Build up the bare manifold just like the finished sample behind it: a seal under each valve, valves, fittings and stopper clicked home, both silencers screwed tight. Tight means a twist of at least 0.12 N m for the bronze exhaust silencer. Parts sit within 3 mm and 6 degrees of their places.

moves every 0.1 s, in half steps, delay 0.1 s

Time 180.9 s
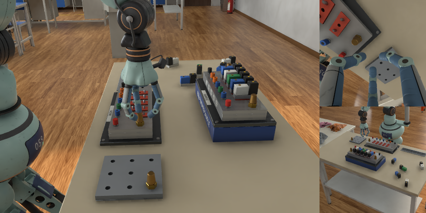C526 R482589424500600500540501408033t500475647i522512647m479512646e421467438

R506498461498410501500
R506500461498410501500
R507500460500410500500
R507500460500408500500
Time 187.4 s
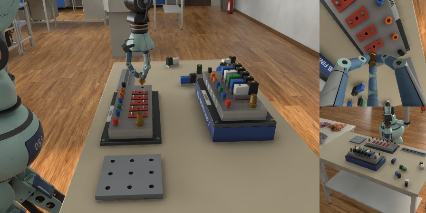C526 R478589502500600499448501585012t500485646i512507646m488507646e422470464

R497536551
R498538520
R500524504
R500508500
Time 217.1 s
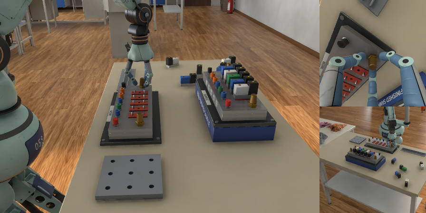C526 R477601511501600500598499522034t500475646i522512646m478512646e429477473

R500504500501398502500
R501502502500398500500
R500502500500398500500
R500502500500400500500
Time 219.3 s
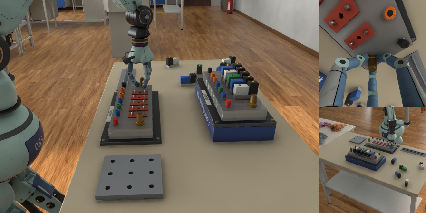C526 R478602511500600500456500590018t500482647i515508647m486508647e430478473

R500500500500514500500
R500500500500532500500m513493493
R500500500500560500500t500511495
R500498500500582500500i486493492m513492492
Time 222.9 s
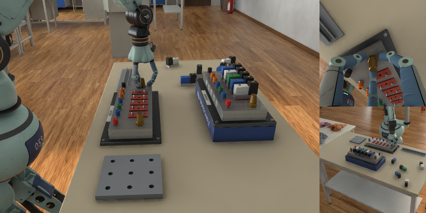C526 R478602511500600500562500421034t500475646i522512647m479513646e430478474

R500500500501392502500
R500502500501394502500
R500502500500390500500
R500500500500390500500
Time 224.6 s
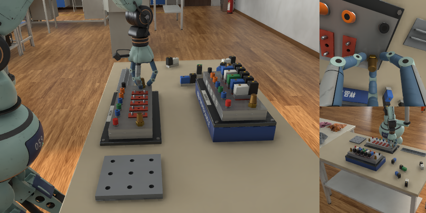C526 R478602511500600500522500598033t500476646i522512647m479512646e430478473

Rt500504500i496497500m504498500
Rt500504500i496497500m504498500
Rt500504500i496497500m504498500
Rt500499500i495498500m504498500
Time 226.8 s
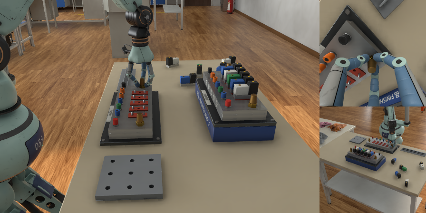C526 R477602512500600500595500532016t500483646i514502645m489513646e430478474

R500496496500482500500t500499500i501500500m499500500
R501498497500452500500t500497500i503502500m497501500
R501500497500426500500t500495500i504502500m496502500
R502500499500416500500t500493500i507507500m492501500
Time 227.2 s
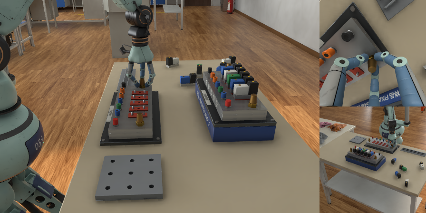C526 R477602512500600500588500548021t500480647i516503646m487514646e430478474

R500500500500424500500t500495500i506508501m492500500
R500502500500454500500t500498500i503507501m494498500
hold
R500500500
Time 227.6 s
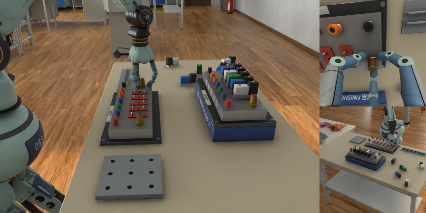C526 R478602511500600500553500585034t500475646i522511646m479514646e430478473

hold
Rt500505500i496498500m503498500
hold
Rt500505500i496498500m503498500
Rt500505500i496498500m503498500
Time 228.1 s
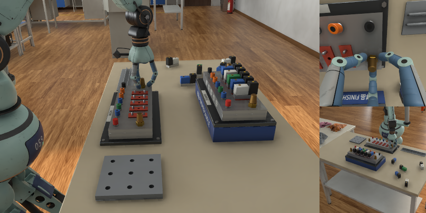C526 R478602511500600500552500585028t500478646i519511646m480512646e430478474

Rt500505500i496498500m503498500
Rt500505500i496498500m503498500
Rt500499500i496498500m504498500
Ri499500500m504498500
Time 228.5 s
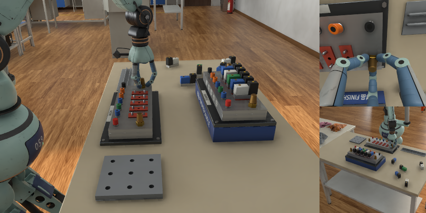C526 R477602511500600500552500585020t500482647i515509647m484510646e430478473

R501500502500502500500t500503499i498499499m501499500
R500500500500514500500t500510496i492495495m506496496
R499500498500532500500t500514494i486492492m512493493
R500500500500560500500
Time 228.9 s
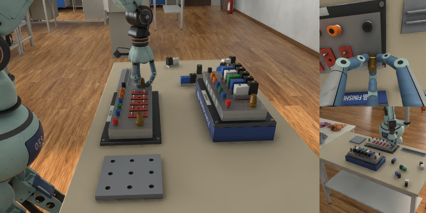C526 R477602511500600500559500581018t500483647i514508646m485509646e430478474

R500500500500578500500m511492494
R500498500500572500500m509490494
R501498502500552500500t500513494i482496491m508487493
R501500502500528500500t500515493i479497490m508483492
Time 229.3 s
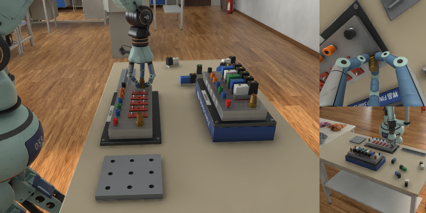C526 R477602511500600500590500543018t500483647i517504646m490513645e430478473

Rt500517492i477497489m509481491
R502498499i479499490m510480490
Rm510479490
Rt500512494i487496493m511486492
R501498497499494498500t500504498i495500498m503494498
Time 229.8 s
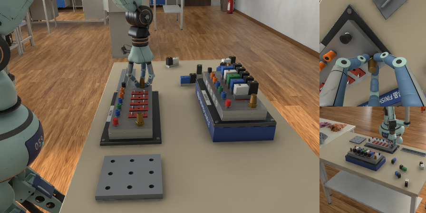C526 R477602512500600500594500535016t500484647i514503645m488513646e430478474

R501496497499482498500t500499500i501501500m499501500
R501498497500454500500t500497500i503502500m497502500
R501500497501426502500t500496500i504503500m496502500
R502500499500422500500t500493499i507507500m492501500
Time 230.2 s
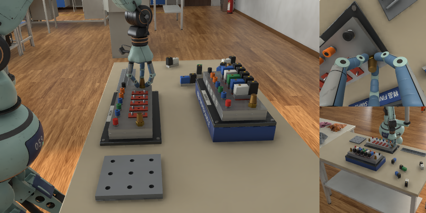C526 R477602511500600500586500550021t500481647i516504646m487514646e429478474

R500502500500438500500i505508501m493499501
R498500501500464500500t500497500i503506501m495498501
R500500500
Rm499499500
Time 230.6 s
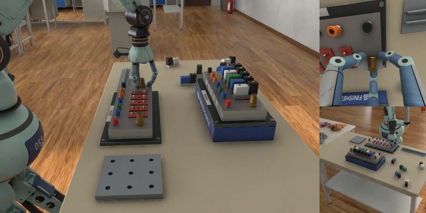C526 R477602511500600500555500583034t500474646i522511646m480514646e430478473

Ri500501500
Rt500505500i496499500m504497500
Rm504497500
Rt500505500i496498500m504497500
Rt500505500i496498500m504497500
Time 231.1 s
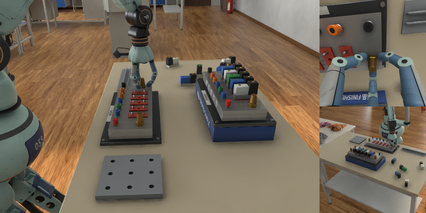C526 R477602511500600500555500584028t500478647i519511646m481511647e430478473

Rt500505500i496498500m504497500
Rt500505500i496498500m504497500
Rt500500499i496498500m501500500
Rt500500499i498499500
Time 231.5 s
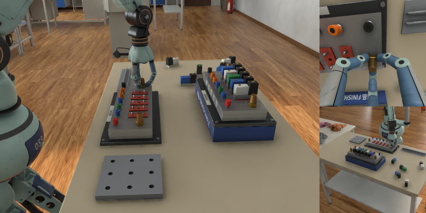C526 R477602511500600500555500584020t500483647i515509647m484509647e430478473

Rt500508497i493496497m508495496
Rt500514495i488492493m515491492
R500500500500502500500i487492493m515491492
R500500500500516500500i488492493
R500500500500534500500
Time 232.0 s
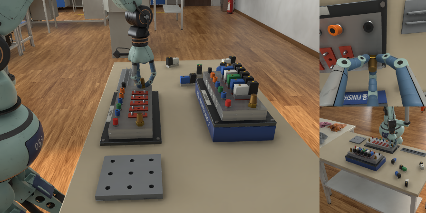C526 R477602511500600500555500583017t500484647i514508647m486509647e430478473

R500500500500558500500
R500500500500576500500i486494492m512489492
R501500502500570500500t500513494i483495491m512487492
R499500503500554500500t500515492i479496489m511483490
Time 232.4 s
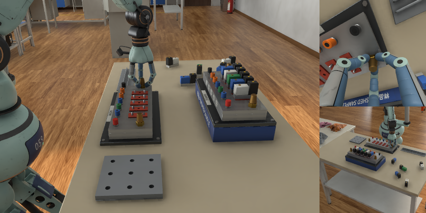C526 R478602511500600500584500555017t500484647i517505647m489512646e430478473

R499500503500530500500t500516492i476497488m511480490
Ri476499488m509478489
Ri477501490m510476489
Rt500517491i479502490m511475488
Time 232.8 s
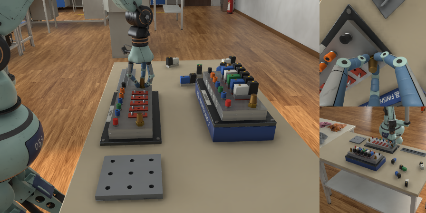C526 R477602511500600499594500533016t500484647i515502645m490514646e430478474

R501498497t500513494i486498493m512483491
R501498497500496500500t500504498i495501498m504494498
R501496497500484500500t500499500i501501500m499501500
R501498497500454500500t500497500i503502500m497502500
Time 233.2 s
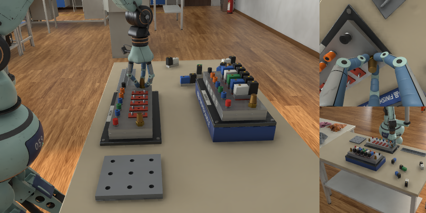C526 R477602512500600500594500535018t500483647i515503645m489514647e430478474

R501500497500426500500t500496500i504502500m496502500
R502500499500424500500t500492499i507507500m491501499
R500500500500436500500t500494499i506508501m492499500
R498502501500464500500i503506501m494498500
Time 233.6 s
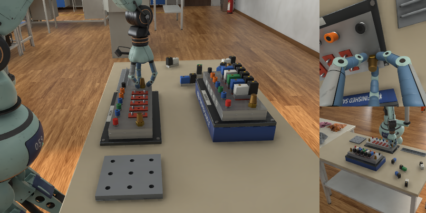C526 R478602511500600500565500576030t500476647i520507645m483515646e430478473

Ri500503501
R500500500500498500500t500501500m499499500
Ri499501500m499499500
hold
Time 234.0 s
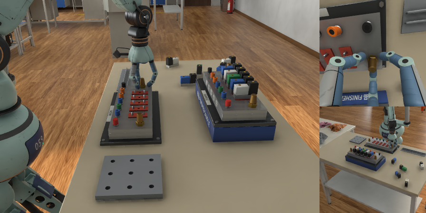C526 R477602511500600500557500582034t500475646i521512646m478513646e430478474

Rt500505500i496498500m503497500
hold
Rt500505500i496498500m504498500
Rt500505500i496498500m504498500
Rt500504500i496498500m504498500
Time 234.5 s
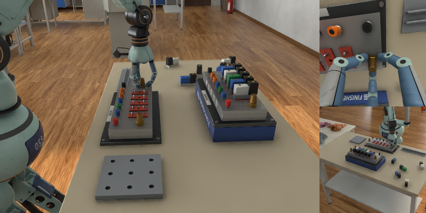C526 R477602511500600500557500582025t500480646i518510646m482511646e430478474

Rt500505500i496498500m504498500
Rt500499500i496498500m504498500
Rt500501500i499500500m501500500
Rt500506497i493496496m507496496
Rt500513494i486492492m514492492
R500500500500502500500t500516491i481489488m519489488
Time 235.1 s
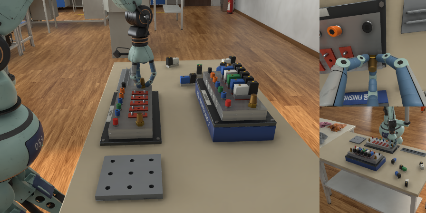C526 R477602511500600500557500582018t500483647i514508646m485509646e429478474

R500500500500516500500t500515492i482489489m518489489
R502500499500534500500
R502498499500560500500t500514493
R500498500500578500500i481491489m515488490
